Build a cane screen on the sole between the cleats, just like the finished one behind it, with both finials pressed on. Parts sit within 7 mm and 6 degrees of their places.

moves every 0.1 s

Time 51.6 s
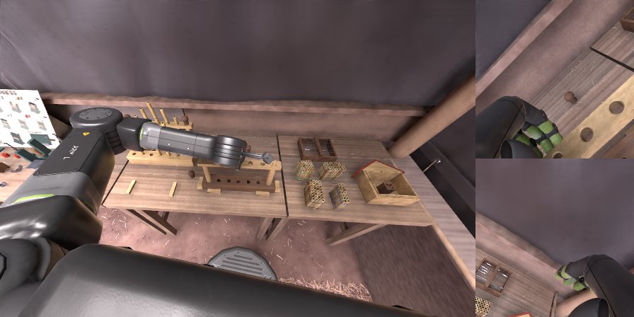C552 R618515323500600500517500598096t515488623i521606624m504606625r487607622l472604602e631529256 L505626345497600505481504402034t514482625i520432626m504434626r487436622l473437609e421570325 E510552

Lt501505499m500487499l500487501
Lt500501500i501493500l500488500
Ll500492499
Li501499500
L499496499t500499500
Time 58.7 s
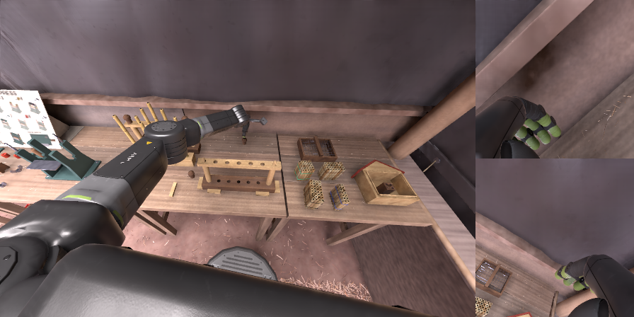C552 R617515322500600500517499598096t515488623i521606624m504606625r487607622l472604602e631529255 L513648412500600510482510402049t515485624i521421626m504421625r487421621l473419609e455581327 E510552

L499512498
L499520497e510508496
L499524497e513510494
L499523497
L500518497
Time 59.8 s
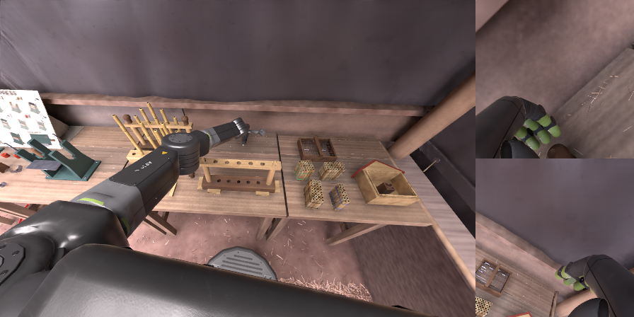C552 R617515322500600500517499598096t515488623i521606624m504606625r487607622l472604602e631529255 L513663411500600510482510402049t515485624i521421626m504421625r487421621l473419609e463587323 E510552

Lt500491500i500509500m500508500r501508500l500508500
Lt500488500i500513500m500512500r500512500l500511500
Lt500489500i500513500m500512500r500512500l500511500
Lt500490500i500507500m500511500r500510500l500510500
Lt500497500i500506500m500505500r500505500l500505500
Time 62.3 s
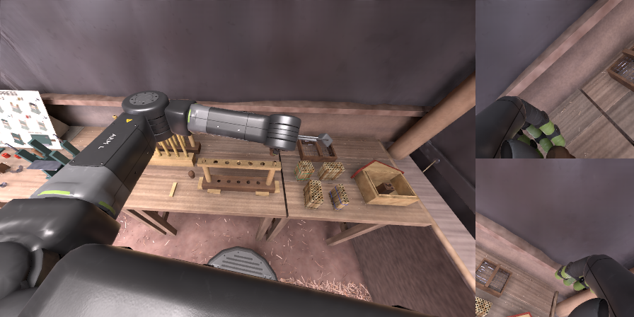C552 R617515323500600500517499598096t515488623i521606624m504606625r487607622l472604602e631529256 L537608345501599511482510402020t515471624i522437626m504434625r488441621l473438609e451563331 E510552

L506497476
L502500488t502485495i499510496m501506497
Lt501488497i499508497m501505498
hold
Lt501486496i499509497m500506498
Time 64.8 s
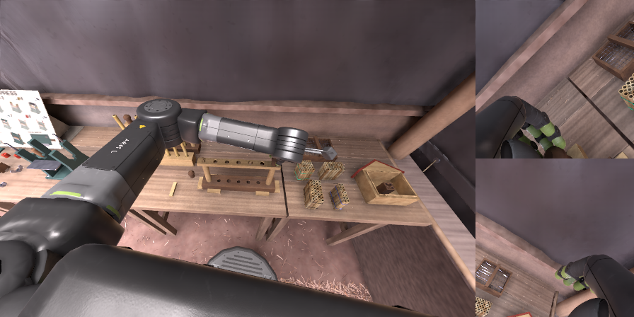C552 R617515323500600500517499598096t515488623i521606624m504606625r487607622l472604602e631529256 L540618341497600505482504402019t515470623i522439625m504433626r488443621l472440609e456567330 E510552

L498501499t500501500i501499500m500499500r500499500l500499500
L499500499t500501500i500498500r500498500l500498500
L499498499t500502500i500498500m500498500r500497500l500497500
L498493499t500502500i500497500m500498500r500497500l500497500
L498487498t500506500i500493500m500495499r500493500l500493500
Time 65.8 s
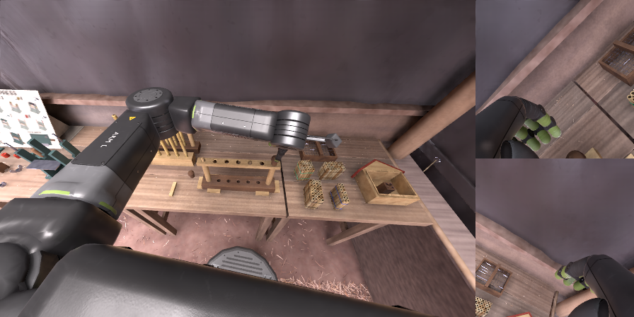C552 R617514323500600500517499598096t515488623i521606624m504606625r487607622l472604602e630529256 L536607342496600505481504402048t515484624i521422625m504421625r488422622l472419610e454561331 E510552

L457495507499498500500i500499500
L446501508499498500500t500501501
L443504507499498499500e446502494
L443505507499498499500e445501490
L444505506499498500500m500501500e444500486
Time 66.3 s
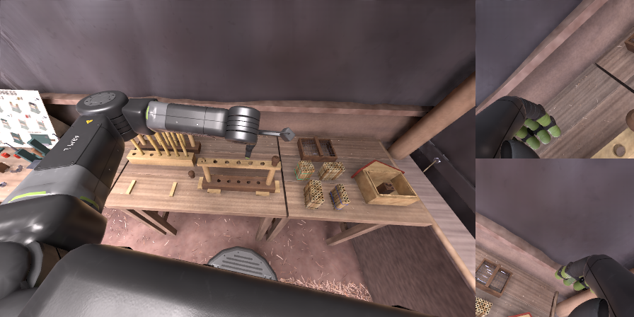C552 R617515323500600500517499598096t515488623i521606624m504606625r487607622l472604602e631529256 L510609346497600503485503401050t515486625i521421625m504421625r487421622l472419610e430562329 E510552

L443505507499498500500e445499482
L441504508499497500500
L442505508
L443503508499498499500
L445506508499498499500
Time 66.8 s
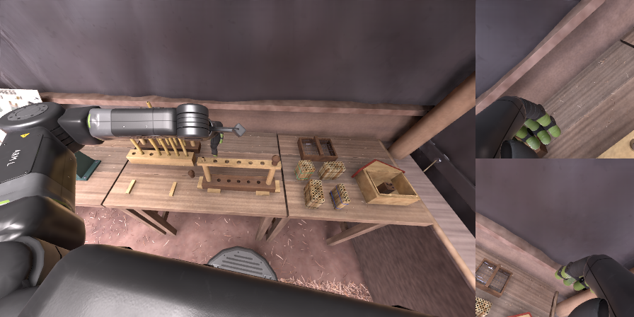C552 R618514323500600500517499598096t515488623i521606624m504606625r487607622l472604602e631529256 L482610350498600501489501401049t515486625i521421625m504422625r487421622l472419610e402562317 E510552

L445507509499497500500e455496464
L446509509e461496463
L446512509500498500500e464497461
L452524508499498499500e471501465
L459535507499498499500
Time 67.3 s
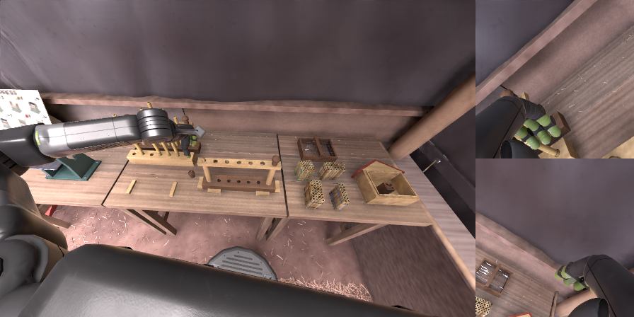C552 R618514323500600501517499598096t515488623i521606624m504606625r487607622l472604602e631529256 L457619355499600500492500400049t515486625i521421625m504422625r487421622l472419610e383561299 E510552

L469545506500498500500
L477550505
L487551504
L494547502
L498537500
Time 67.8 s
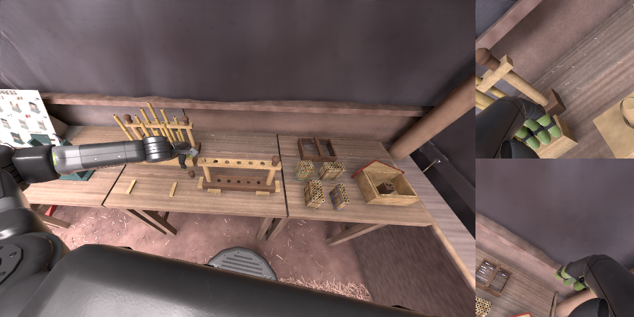C552 R618515323500600500517499598096t515488623i521606624m504606625r487607622l472604602e632529256 L448644357498600500494500400049t515486625i521421625m504422625r487421622l472419610e381568294 E510552

L499524499
L500511499
hold
hold
hold
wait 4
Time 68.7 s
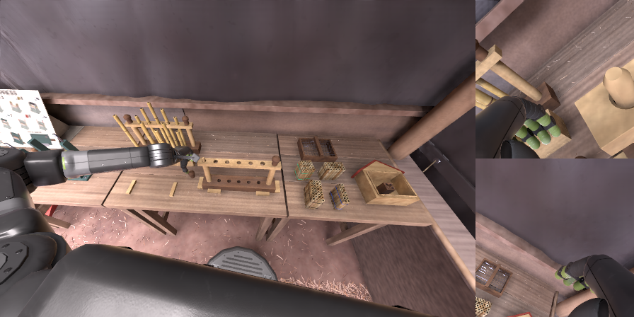C552 R618515323500600500517499598096t515488623i521606624m504606625r487607622l472604602e632529256 L448648357498600500494500400049t515486625i521421625m504422625r487421622l472419610e382571295 E510552

L501505499
L501512498
L500520499
L498524500e505506505
L499522499e505506505
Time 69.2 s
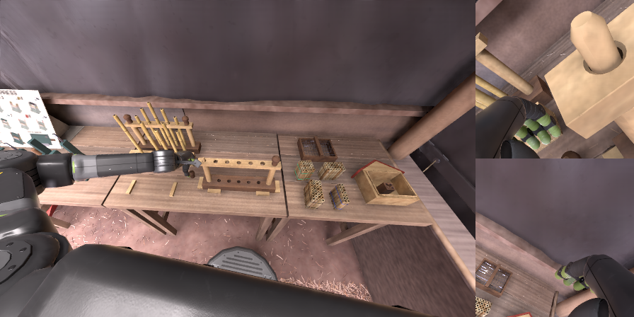C552 R618515323500600500517499598096t515488623i521606624m504606625r487607622l472604602e632529256 L448657357498600500494500400049t515486625i521421625m504422625r487421622l472419610e383574296 E510552

L500517499500500499500e504506503
L501513499e503507501
L500510500
L500506500
hold
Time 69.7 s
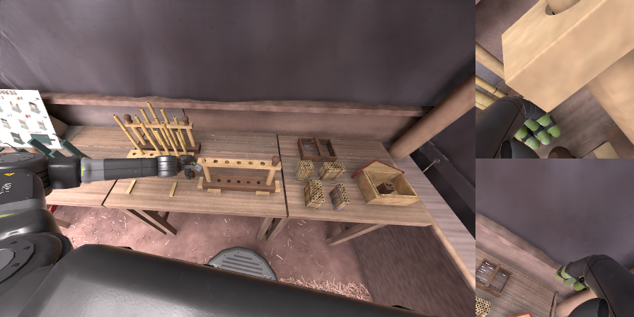C552 R618515323500600500517499598096t515488623i521606624m504606625r487607622l472604602e632529256 L449662357499600500494500400049t515486625i521421625m504422625r487421622l472419610e385577297 E510552

hold
L500499499
hold
Lt500494500i500505500m500505500r500506500l500504500
Lt500489500i500511500m500511500r500511500l500509500
Lt500488500i500512500m500512500r500512500l500510500
Lt500488500i500512500m500512500r500512500l500510500
Lt501497499i500501500m500501500r500505500l500507500
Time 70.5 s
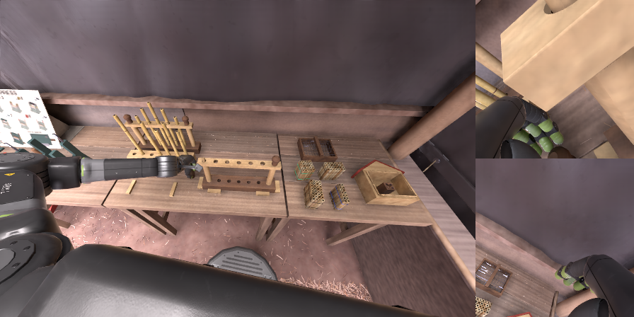C552 R618515323500600500517499598096t515488623i521606624m504606625r487607622l472604602e632529256 L449662357499600500494500400025t515474625i521433625m504434625r487433622l472429610e385577297 E510552

Lt501489497i500505499m501502499r500505500l500507500
Lt502480493i499509497m501504498
Lt502474491i499514496m501509497
L500495499t501480493i499511496m500508497
L500488499t501486496i500510497r500501500l500502500
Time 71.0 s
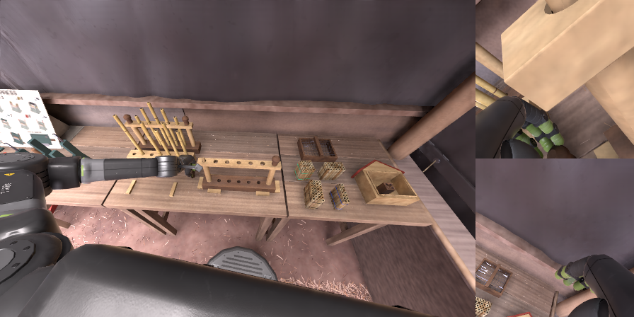C552 R618515323500600500517499598096t515488623i521606624m504606625r487607622l472604602e632529256 L449662356499600500494500400020t516469623i521435625m504433625r487438622l472436610e385576297 E510552

L500476499m500509497
L500464500
L501454499
L502450498
L505448496499501500500t500483494
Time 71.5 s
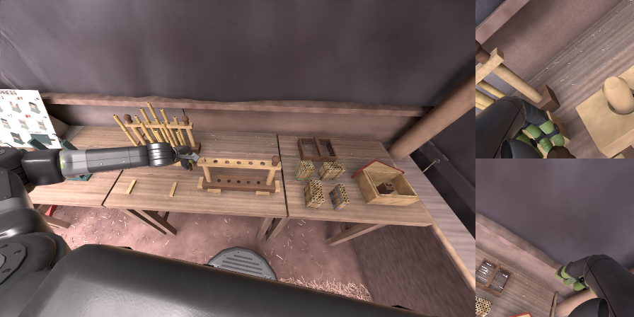C552 R618515323500600500517499598096t515488623i521606624m504606625r487607622l472604602e632529256 L449644356499600500494500400020t516470624i522436625m503434625r488439622l472438610e381570294 E510552

L510446496t500481493i499511497m501509497e497482500
L516448495500503501500t501478492i499512496e499483504
L520450493500503501500t501477492i499513496m501510496e504485509
L525455489500504500500t501476492i499514496m501512496r500502500l500501500e506488511
L531459487500505500500
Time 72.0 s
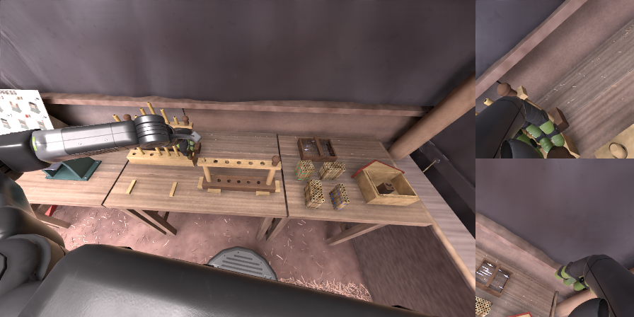C552 R618515323500600500517499598096t515488623i521606624m504606625r487607622l472604602e631529256 L458619353499600500490500401019t515469624i522436625m504433625r487439622l472438610e381562296 E510552

L533467486500506500500
L534473486499505500500t501480493i499512496
L527483488499504500500
L517492492500503500500t500488496i499508497m500509496
L507499495i499507498m500509497
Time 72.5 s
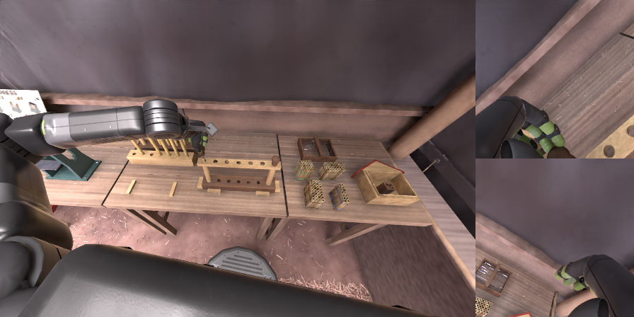C552 R618515323500600500517499598096t515488623i521606624m504606625r487607622l472604602e631529256 L472608347498600500482500402019t515469624i522437625m504434626r488441622l472439610e388559305 E510552

hold
Lt501486496
Lt501485496i499508498m501508497
hold
L500499500
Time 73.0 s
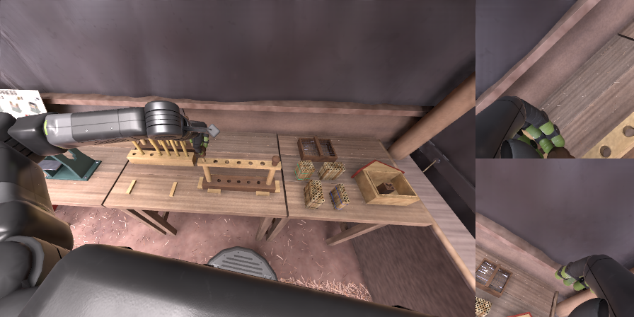C552 R618515323500600500517499598096t515488623i521606624m504606625r487607622l472604602e631529256 L472608347499600500481500402020t515470624i521437625m503434625r488441622l472439610e389560306 E510552

hold
L499501498501500499500
L497504496503500498500
L496507495503500498500t500486496i500507498
L497509496502500499500
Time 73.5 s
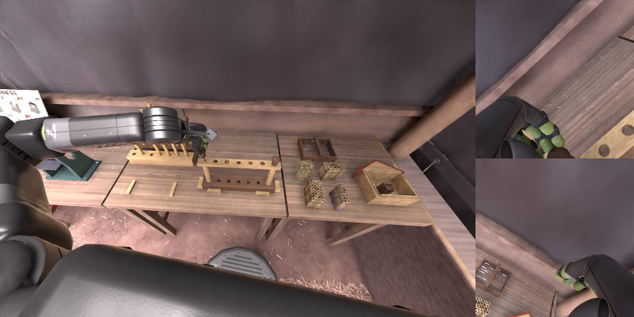C552 R618515323500600500517499598096t515488623i521606624m504606625r487607622l472604602e631529256 L472610346500600503482503402020t515470624i521437625m504434625r488441622l472439610e387561304 E510552

L499509498
L499509499
L498508500
L498509500
L499510500
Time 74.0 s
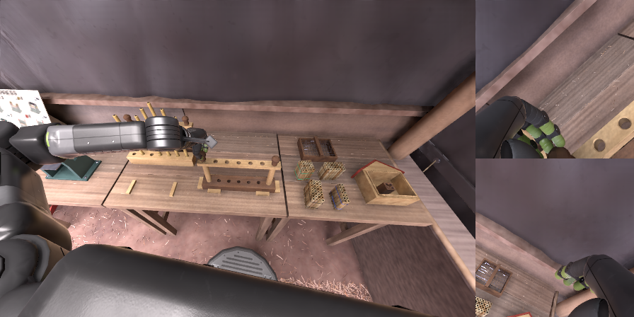C552 R618515323500600500517499598096t515488623i521606624m504606625r487607622l472604602e631529256 L471614346501600503481503402020t515470624i522437625m504434625r488441622l472439610e387563303 E510552

L500510499e500500501
L500507499
L499505499500500500500t500484495i499508497m501509497
Lt501481494i499509497
L498505499t501478493i499510496m501510496
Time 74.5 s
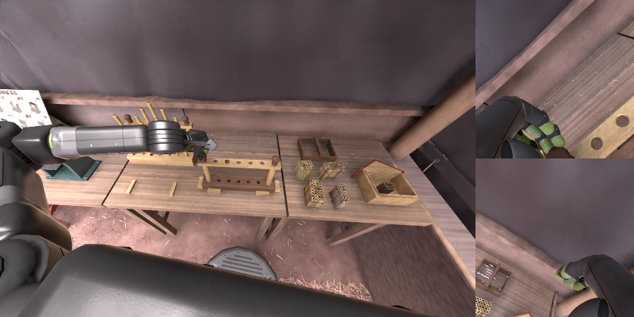C552 R618514323500600501517499598096t515488623i521606624m504606625r487607622l472604602e631529256 L471616346501600504481504402019t515470624i522437625m504434625r488441622l472439610e387563304 E510552

Lt501477492i499511496m501511496
Lt501483494i499508497m500508497
L499503499t500494498i500503499m500503499
L499501499t500501500i500499500m500499500r500499500l500499500
L498500499t500502500i500499500r500498500l500498500
L498498499t500502500i500498500m500498500r500497500l500497500
L499493499t500502500i500498500m500498500r500497500l500497500
L500487499t500506500i500494500m500494500r500493500l500493500
